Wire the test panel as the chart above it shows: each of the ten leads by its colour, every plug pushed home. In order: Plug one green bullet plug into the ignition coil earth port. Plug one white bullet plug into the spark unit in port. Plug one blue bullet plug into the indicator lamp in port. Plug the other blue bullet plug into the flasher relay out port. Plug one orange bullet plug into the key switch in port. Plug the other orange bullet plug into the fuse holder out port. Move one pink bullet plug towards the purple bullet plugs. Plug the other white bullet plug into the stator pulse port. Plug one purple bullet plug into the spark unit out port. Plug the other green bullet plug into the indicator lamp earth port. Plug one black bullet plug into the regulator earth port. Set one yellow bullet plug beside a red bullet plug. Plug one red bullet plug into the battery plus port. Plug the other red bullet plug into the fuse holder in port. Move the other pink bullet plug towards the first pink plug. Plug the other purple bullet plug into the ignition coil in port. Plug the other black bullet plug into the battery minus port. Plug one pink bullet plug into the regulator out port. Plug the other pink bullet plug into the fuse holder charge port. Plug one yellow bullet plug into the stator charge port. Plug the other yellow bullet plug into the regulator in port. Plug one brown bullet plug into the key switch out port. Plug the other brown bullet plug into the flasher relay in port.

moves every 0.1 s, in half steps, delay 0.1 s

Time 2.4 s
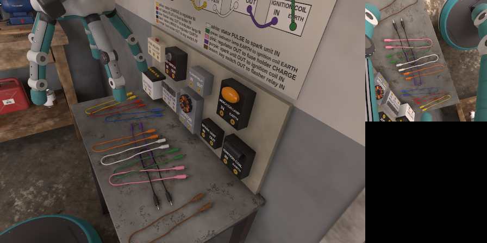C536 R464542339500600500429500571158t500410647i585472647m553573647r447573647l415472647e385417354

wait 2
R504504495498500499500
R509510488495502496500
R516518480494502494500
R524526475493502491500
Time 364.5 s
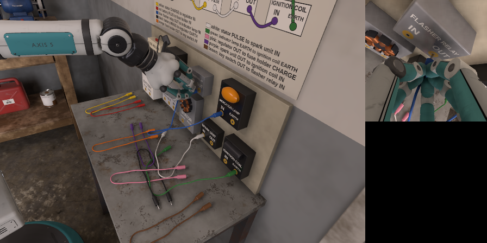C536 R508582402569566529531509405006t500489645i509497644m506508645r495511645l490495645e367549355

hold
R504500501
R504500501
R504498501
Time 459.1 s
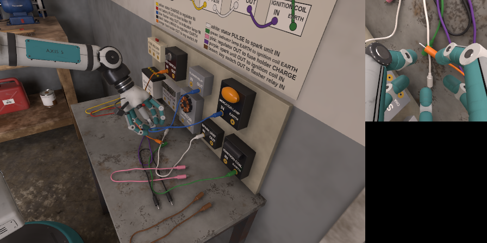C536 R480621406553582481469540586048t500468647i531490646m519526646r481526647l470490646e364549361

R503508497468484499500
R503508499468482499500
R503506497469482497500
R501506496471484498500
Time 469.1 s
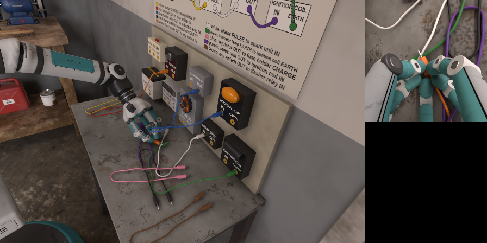C536 R481632405557570456448572546014t500485646i514496646m509512646r491512646l485495646e372553371

Rt500504498i494502497m496495497r504495497l505502497
Rt500502500i499500500m500499500r500499500l501500500
Rt500499500m500500501l500500501
Rt500502499i497501499m499499499r502498499l502501499
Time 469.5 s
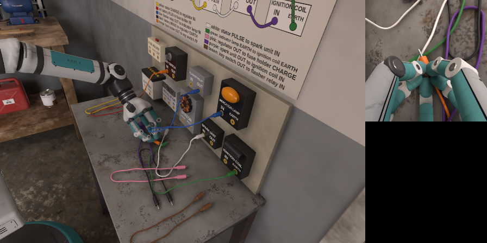C536 R481632405557569456448572546010t500487646i511496646m508511645r492510646l488496645e372553371

Rt500507497i491503495m495494496r505493496l508503496
Rt500507497
hold
Rt500498502i503498502m499499502r499502502l498500502
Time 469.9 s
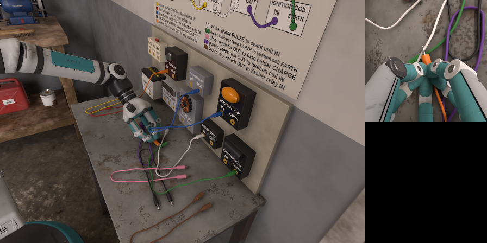C536 R481632405557569456448572546007t500490645i509498645m508511645r493508645l489496645e372553371

hold
Rm499499500l499500501
Rt500500499
Rt500500499
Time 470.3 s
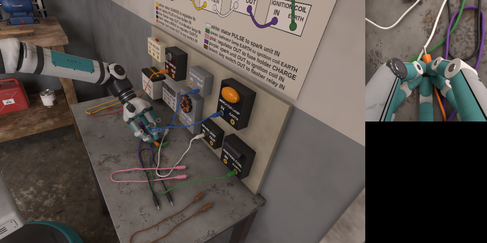C536 R481632405557569456448572546010t500487647i512496647m508511647r492510647l487496647e372553371

hold
hold
R498494499t500499500i502499500m501501500r499502500l499500500
R496488501
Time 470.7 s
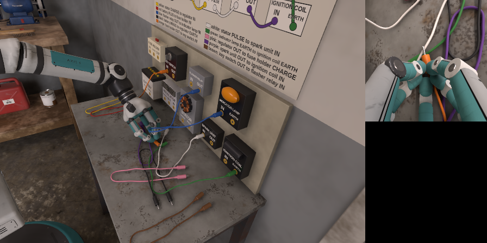C536 R481632405557569456448572546010t500487647i512496647m508511647r492510647l487496647e372553371

R495482502497500501500t500495500i505498500m503504500r497504500l496498500
R495480502497496503500t500499500i501500500m501501500r499501500l499499500
R497486501490488509500t500496500i504499500m502503500r498503500l496499500
R499490497484480514500t500499500i502500500m501501500r499501500l498500500
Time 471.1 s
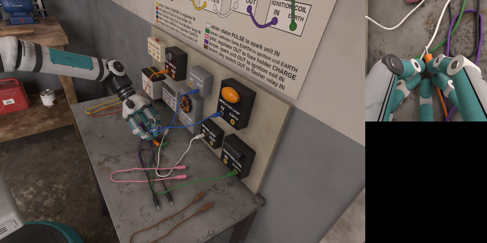C536 R480629406557569456446572544017t500484647i515495647m510513646r490513647l485495647e372553370

R501494498481478517500t500495500i505499500m503504500r497504500l495499500
R501494498481478517500t500499500i501500500m501501500r499501500l498499500
R501494498481476517500t500496500i504499500m502504500r498504500l496498500
R499492497481476519500t500494500i506498500m504505500r496505500l494498500
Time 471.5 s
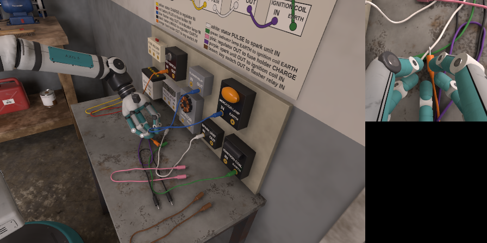C536 R480628406556570456432569525023t500480647i519494647m511516646r488515647l482494647e372553370

R499492497481478519500t500491500i509497500m506508500r494508500l491497500
R501494498481478517500t500491500i509497500m506508500r495508500l491497500
R501494498481476517500
R499492497481476517500r498503500
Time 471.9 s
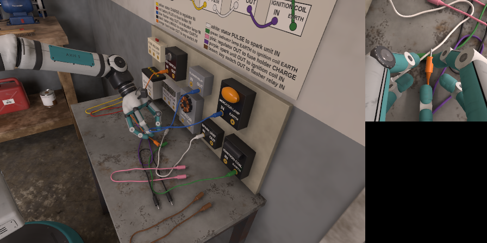C536 R480627406554571455421561502040t500472647i526492646m516522646r484522647l474491647e372553370

R499492497481478517500
R501492498481478517500
R501494498481478517500
R501492496481478517500
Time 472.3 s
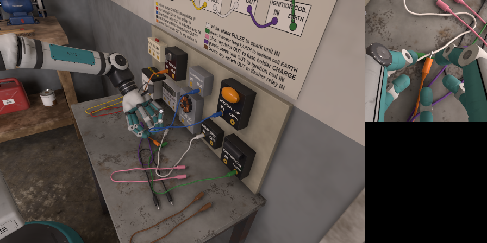C536 R480625406553572454415549479047t500469647i530491646m519525646r482525647l471490647e373553371

R501492496481476517500
R501492498481476517500
R501494498484480515500
R501494498486482514500
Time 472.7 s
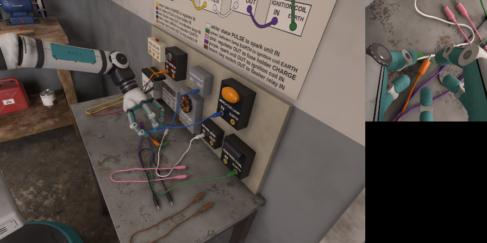C536 R480624406552572453416533458047t500469647i530491646m519525646r482525647l470490647e373554371

R501494498488486510500
R501496498492490505500
R501498498
hold
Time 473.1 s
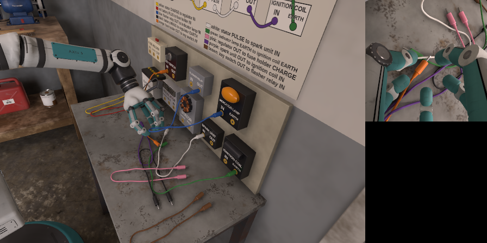C536 R481623406551571452419522446047t500469647i530491646m519525646r482525647l470490647e374554372

hold
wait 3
Re503494503
R499500497
Re503488503
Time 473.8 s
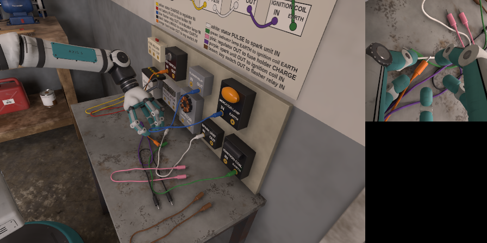C536 R481623406551571452419522446047t500469647i530491646m519525646r482525647l470490647e374553372

Re505486504
Re505484504
Re505484504
Re507482505
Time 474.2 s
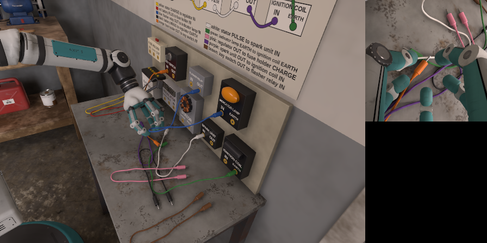C536 R481623406551571452419522446047t500469647i530491646m519525646r482525647l470490647e374550372

Re507480505
Re506478506
Re508474507
Re510474508
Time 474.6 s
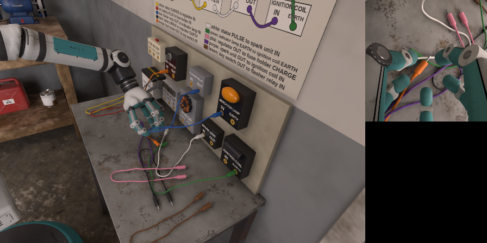C536 R481623406551571452419522446047t500469647i530491646m519525646r482525647l470490647e375546373

Re510474508
Re510472508
Re511470510
Re511468510
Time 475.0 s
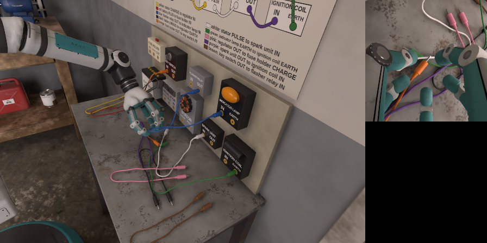C536 R481623406551571452419522446047t500469647i530491646m519525646r482525647l470490647e377540374

Re513468511
Re513468511
Re513470511
Re513470511
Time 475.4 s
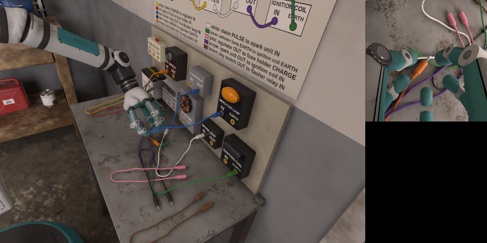C536 R481623406551571452419522446047t500469647i530491646m519525646r482525647l470490647e379533377

Re515470512
Re515470512
Re515472512
Re515472512
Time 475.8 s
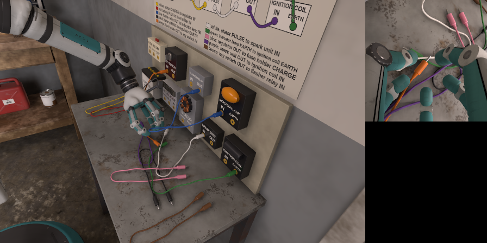C536 R481623406551571452419522446047t500469647i530491646m519525646r482525647l470490647e382526379

Re516472514
Re516472514
Re516474514
Re516476514
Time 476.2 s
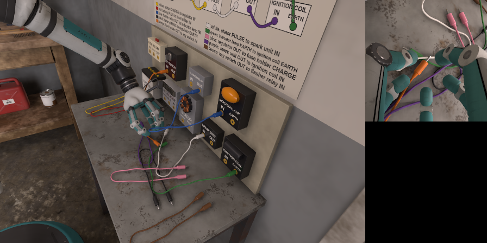C536 R481623406551571452419522446047t500469647i530491646m519525646r482525647l470490647e386519382

Re516476514
Re516476514
Re516476514
Re516478514
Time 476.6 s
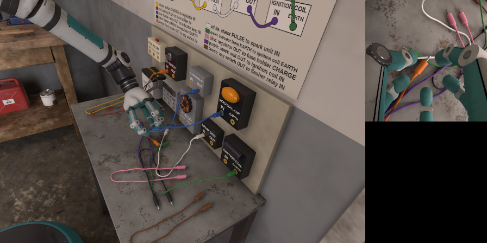C536 R481623406551571452419522446047t500469647i530491646m519525646r482525647l470490647e389514385

Re516478514
Re516478514
Re516478514
Re518480515
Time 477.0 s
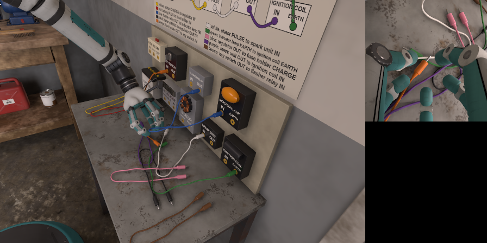C536 R481623406551571452419522446047t500469647i530491646m519525646r482525647l470490647e392509387

Re518480515
Re518480515
Re518482515
Re516482514
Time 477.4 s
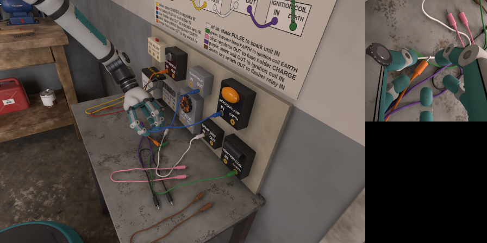C536 R481623406551571452419522446047t500469647i530491646m519525646r482525647l470490647e396504391

Re516484514
Re515486512
Re511488510
Re510490508
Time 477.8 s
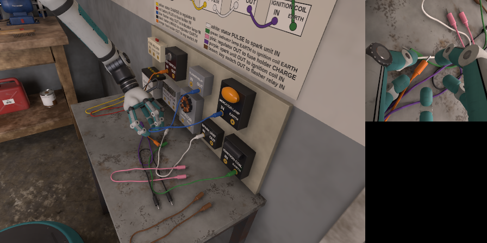C536 R481623406551571452419522446047t500469647i530491646m519525646r482525647l470490647e399500393

Re510490508
Re510490508
Re508492507
Re507494505
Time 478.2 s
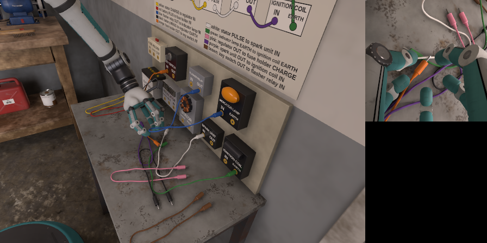C536 R481623406551571452419522446047t500469647i530491646m519525646r482525647l470490647e401498395

Re505494504
hold
R501496498e505496504
hold
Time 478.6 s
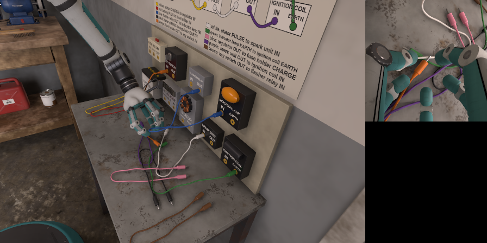C536 R481624406551571452419522446047t500469647i530491646m519525646r482525647l470490647e403497396

hold
hold
R498496499
hold
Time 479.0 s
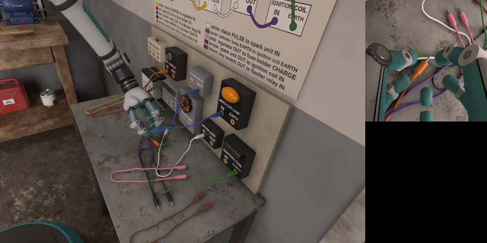C536 R481623406551571452419522446047t500469647i530491646m519525646r482525647l470490647e403496397

hold
hold
R501500498499500502500t500503500i497501500m499498500r502497500l503501500
R501502498499502504500t500502499i497501499r502497499l503501499
R501504498499502504500t500505498i493502497m496494498r505494497l507503497
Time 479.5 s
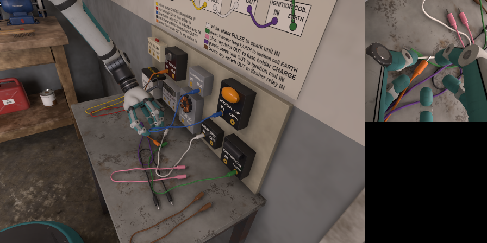C536 R481623406551572452419521446046t500469647i529491646m518525646r482525647l471490647e403496397

R501508496498502506500t500502500i498500500m499499500r501498500l502501500
R501508496498504506500t500503501i498500501m498498501r501498501l502501501
R503508497498504506500t500502501m498498501r501499501l501500501
R501510498498504506500t500504501i497501501r502497501l504501501
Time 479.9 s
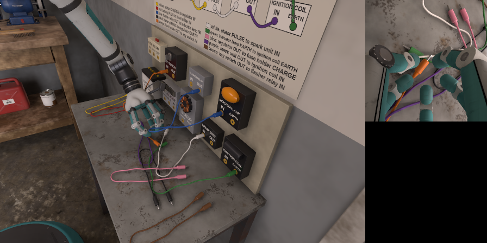C536 R481625406547573450417517447038t500473646i525492646m516522646r485521646l475492646e404498397

R501510498498502506500t500505500i496501500m497496500r503496500l504501500
R503508499498502506500t500505500i495502500m497496500r503496500l504501500
R503508497498504506500t500502500i498501500m499498500r501499500l502501500
R501510498t500504499i495502498m497496498r503496498l506502498
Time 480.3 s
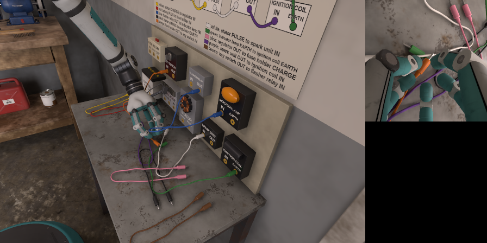C536 R481628406542574448415513449028t500479647i522493647m513518647r487517647l479493647e406501398

R501508498499502502500t500501500i499500500m499499500r501499500l501500500
R501508498t500501499i498501499m499498499r501498499l502500499
R501510498t500499501i500500501m500500501r500500501l499500501
R499510496
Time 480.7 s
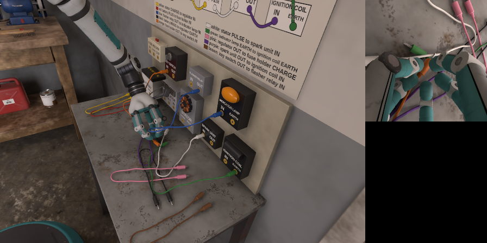C536 R482630405540574446414510451023t500481646i519494646m512516646r489515646l482494646e407504399

R499508496
R501508496
R501506498
R499504497
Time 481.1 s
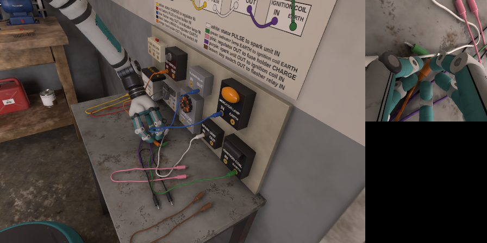C536 R482632405540574446414510451023t500480647i519494647m512516647r489515647l481494647e408505399

R499502497
Rt500500499
hold
hold
hold
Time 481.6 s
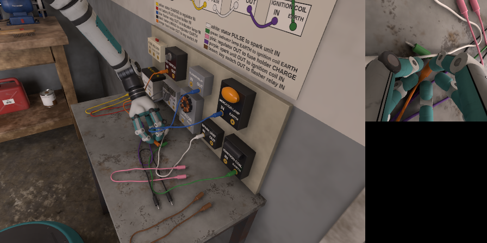C536 R482633405540574446414511451023t500480646i519494647m512516647r489515647l482494646e408506399

R499500497t500501500i498500500m499499500r501499500l500500501
R501502498t500504500i495502500m497496500r503496500l504501500
Rm497496500r503496500l504502500
Rt500504501i495502500m497495500r503495500l504502501
R499500497t500504500i495501499m497496499r500499499l499500500
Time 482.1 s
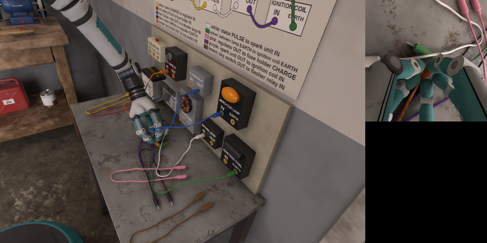C536 R482634405540574446414510451016t500484646i515495647m509513647r492513647l486495647e409506399

Ri498500499m499498499r501498499l501501499
Rt500504498i494502497m496495497r504493497l506503497
Rt500506497i490503495m494492495r507489495l511505495
Rt500507495i488504493m493490493r508488492l513506493
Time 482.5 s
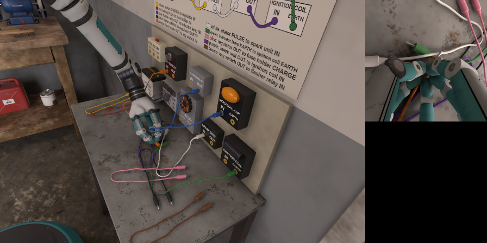C536 R482634405540574446414510451009t500488646i511496646m507509646r493511647l488494646e409506399

Rt500505497i492503495m495493495r506490494l509505495
Rt500503498i494502497m496495497r504493496l507504496
Rt500503499
hold
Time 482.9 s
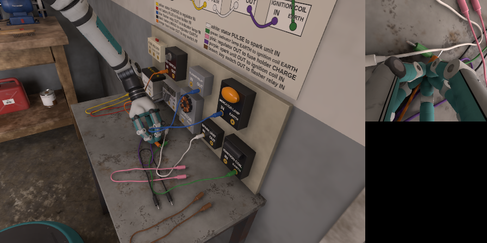C536 R482634405540574446414510451006t500488645i509496645m506508645r494510647l489494646e409506399

R501496498
R501494498r504492495
R499492497
R499490497t500504498i493503496m495494496r505491495l508505496
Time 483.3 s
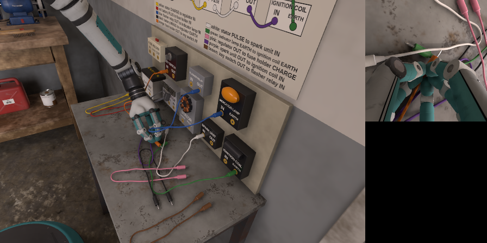C536 R482633405540574446414511451007t500488646i510496646m506508646r494510647l489494646e409506399

R500488500t500505497i492503495m494493495r505490494l509505495
R500486500t500506496i490504494m494492494r506489493l511506493
R499486497t500506497l510506494
R499488497t500503499i494503497m496495497r504492496l507504496
